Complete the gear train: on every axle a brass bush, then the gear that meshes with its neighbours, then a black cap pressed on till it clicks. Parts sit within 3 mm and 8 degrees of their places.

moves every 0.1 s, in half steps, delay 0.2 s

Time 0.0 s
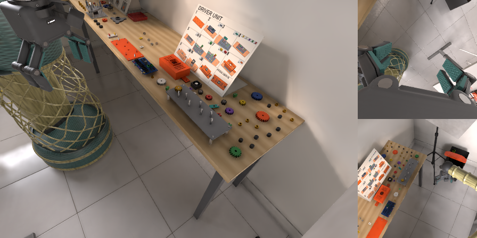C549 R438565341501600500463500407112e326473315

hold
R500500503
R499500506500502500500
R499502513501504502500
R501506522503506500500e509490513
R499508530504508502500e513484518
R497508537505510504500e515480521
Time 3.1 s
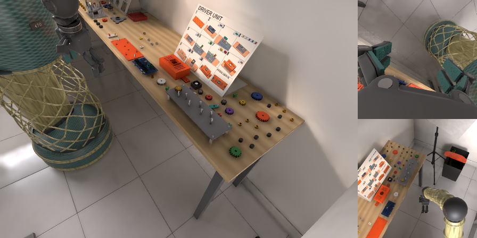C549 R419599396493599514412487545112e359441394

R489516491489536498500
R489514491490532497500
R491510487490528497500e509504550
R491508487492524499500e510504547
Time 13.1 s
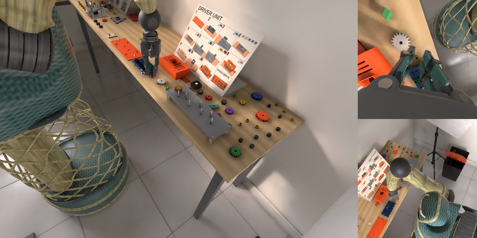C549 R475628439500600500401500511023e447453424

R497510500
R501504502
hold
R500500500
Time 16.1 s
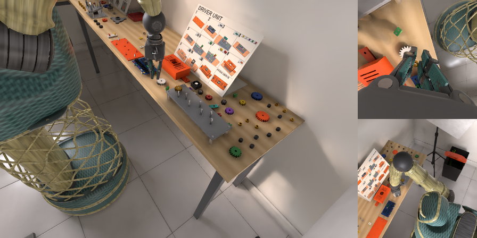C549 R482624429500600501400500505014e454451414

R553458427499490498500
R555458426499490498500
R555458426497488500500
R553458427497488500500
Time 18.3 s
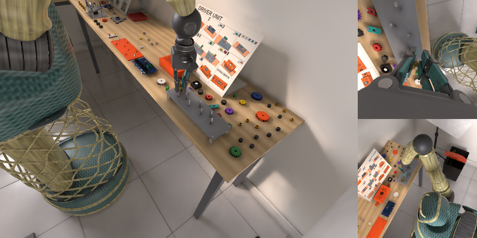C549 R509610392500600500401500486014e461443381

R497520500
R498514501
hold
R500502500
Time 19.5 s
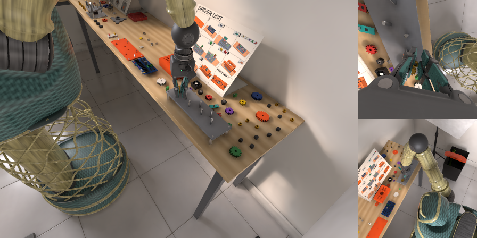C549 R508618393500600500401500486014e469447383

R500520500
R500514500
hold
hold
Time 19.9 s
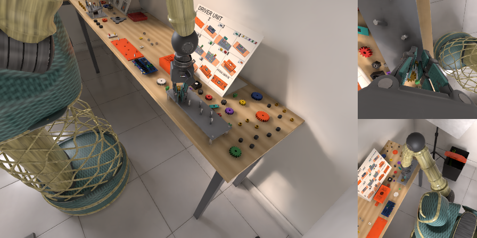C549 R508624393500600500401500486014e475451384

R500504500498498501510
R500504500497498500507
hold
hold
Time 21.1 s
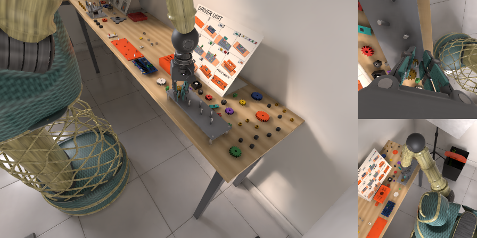C549 R508619393500600500401500485021e468447384

R527474490e491490474
R534484485e503498483
R538490485500502500503e511504487
R544494483500502500503e519508486
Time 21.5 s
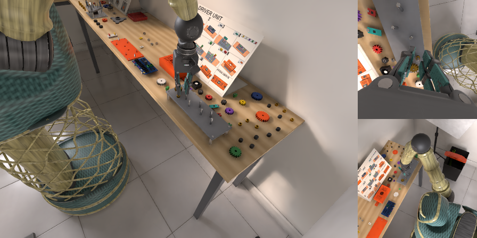C549 R512612392500600500401500485021e464444380

R558498478500500500500e528514484
R578504471
R592510463
R600512460
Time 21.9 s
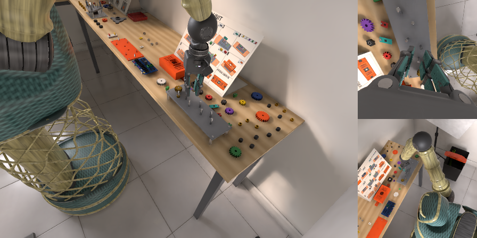C549 R522610388500600500401500485024e468446377

R602512461500500500504
R601514462
R600516460499500498504e558542471
R601522462
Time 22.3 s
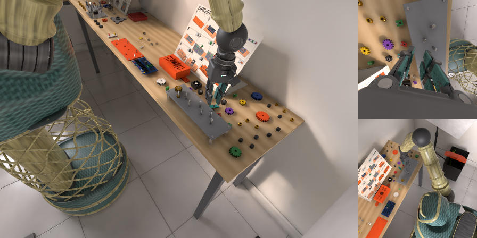C549 R543613380499600500401499485025e481453371

R596532462
R583550467
R566564475
R538560487500500497500
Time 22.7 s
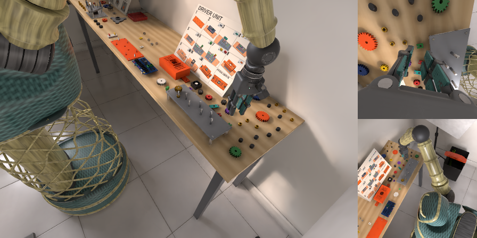C549 R565618371499600500401499485029e494463365

R512548496
R498528501
R497514502
hold
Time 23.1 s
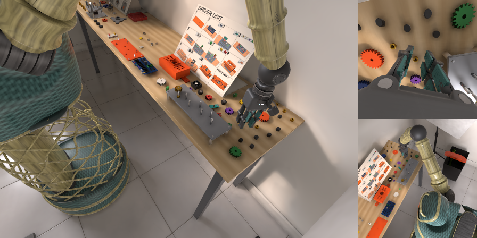C549 R575631367499600500401499485029e505475364

hold
hold
hold
hold
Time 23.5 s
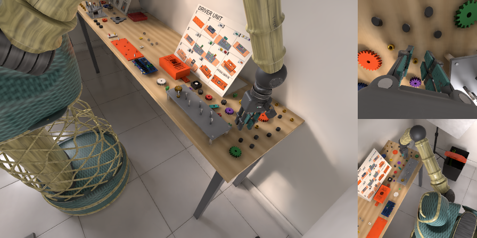C549 R574632367500600500401500485029e506476364

hold
R498498501
hold
hold
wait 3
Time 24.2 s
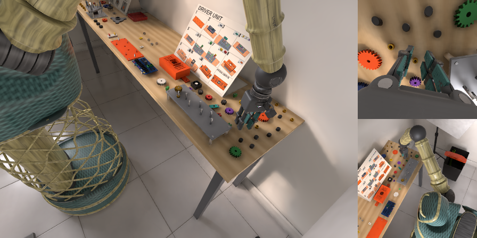C549 R574632368500600500401500485029e506476364

hold
R500508500
R502516499
R502520499
R500514500
R497506500
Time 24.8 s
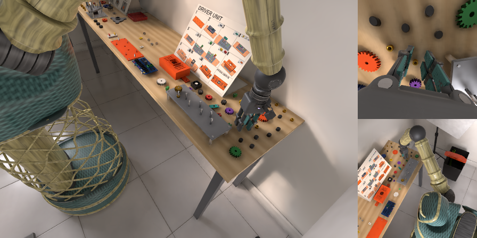C549 R575635367500600500401500485029e507477364

hold
hold
R498500501500500500471
hold
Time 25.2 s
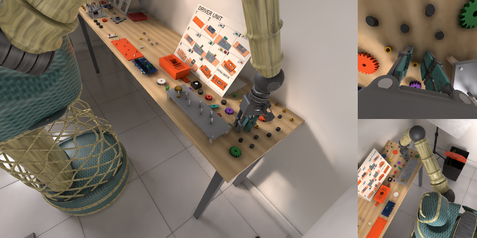C549 R574636367500600500401500485029e508478364

hold
R500498500
hold
hold
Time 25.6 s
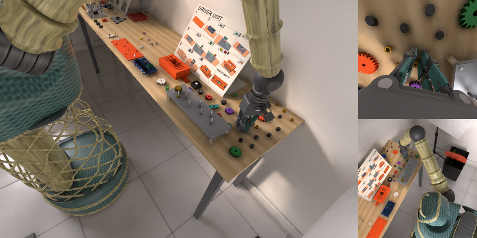C549 R574636367500600500401500485014e508478364

hold
R495482504500496500500
R486466508500490500500e479474491
R466454517500480500500e467460489
R446454524500472500500e459452495
R435456530500466500500e454450498
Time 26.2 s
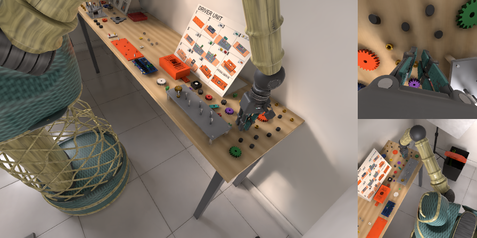C549 R573633368500600500402500482014e506475363

R432460532498466501500e453454497
R433462534498466501500e453456497
R433464534501466502500e453458497
R430464533501466502500e454460494
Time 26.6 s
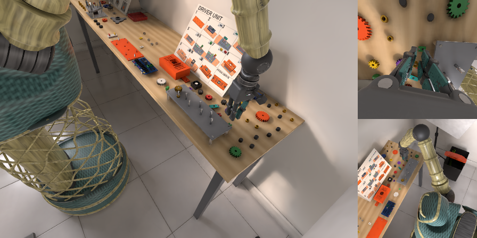C549 R560624374501600500409500459014e496465362

R429464532500466503500e454462494
R430466533498466501500e452462495
R432466532500466500500e453466492
R432466532501466502500
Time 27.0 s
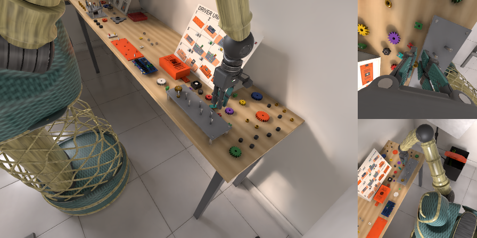C549 R545616381500600500422500437014e486456362

R430468533500466503500
R430474533500468503500
R435482532501470502500
R455502523501478502500
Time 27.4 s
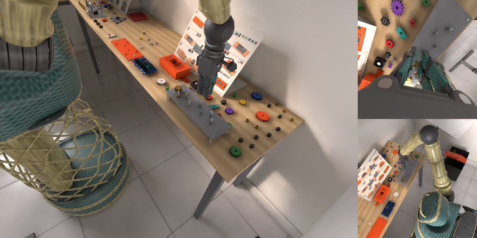C549 R530609388500600500441500419014e475448361

R479518508500488500500
R495520504
R500512503
R498504501
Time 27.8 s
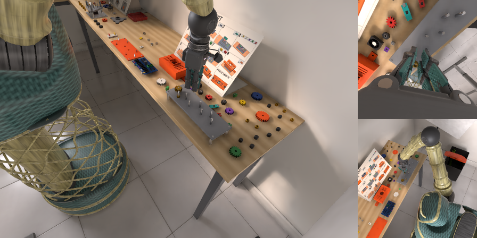C549 R520608392500600500455500411014e471446362

hold
hold
hold
hold
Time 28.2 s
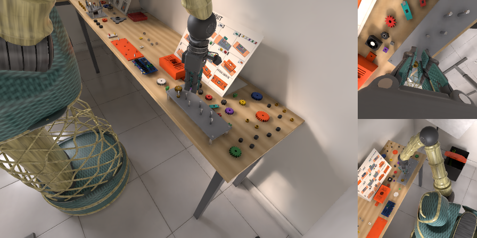C549 R520610392500600500455500411014e472446363

hold
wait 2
R498512501
R497526502
R498530501
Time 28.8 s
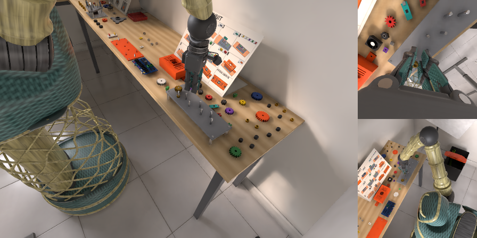C549 R520610392500600500455500411014e472446363

R500524500
hold
R497502500
hold
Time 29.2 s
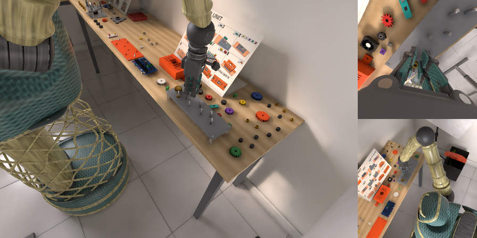C549 R520616393500600500455500411014e476449367

hold
R501500502
R501502502
R501506502
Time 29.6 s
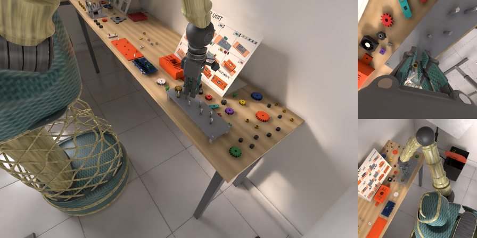C549 R520616393500600500455500411014e476449367

R501512502
R498520501
R501528502500500500500
R501528502
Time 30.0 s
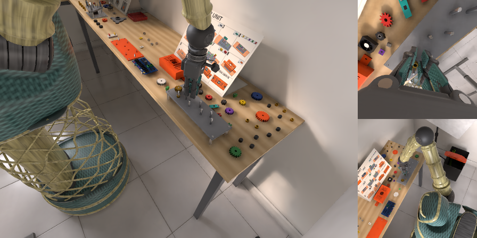C549 R520618393500600500455500411014e478450367

R500526503
R500520503
R501512502
R501504502
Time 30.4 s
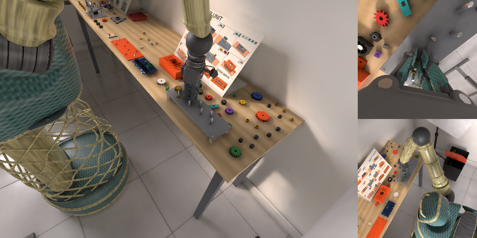C549 R520624393500600500455500411014e482454371

hold
hold
R501502502500500500510
R501502502500500500505
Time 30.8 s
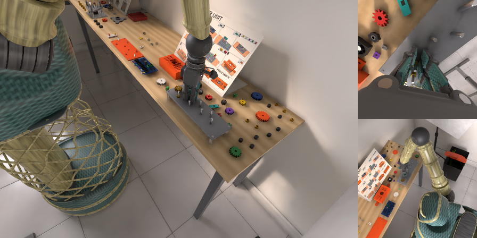C549 R520625393500600500455500410014e484455371

hold
hold
R497498500
Re501500492
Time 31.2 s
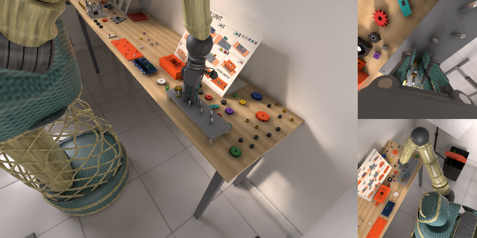C549 R520625393500600500456500410019e484455372

hold
hold
hold
R498478501
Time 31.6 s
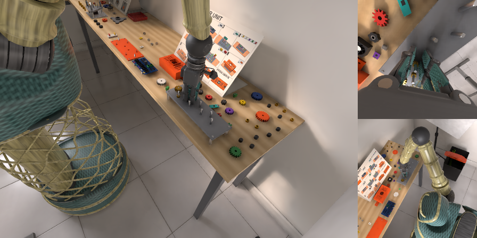C549 R520625393500600500456500410019e484455371

R500458500
R504450499500504500500
R509454499500510500500
R523470494500516500500
